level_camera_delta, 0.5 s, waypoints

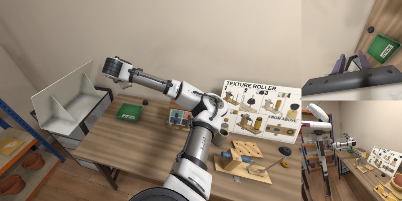R -129 337 564, 2 66 75, 37 69 -62, 40. Base. Camera 614, 0 65 76, 100 0 0

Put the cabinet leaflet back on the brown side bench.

R398463503470553571500 B500500500
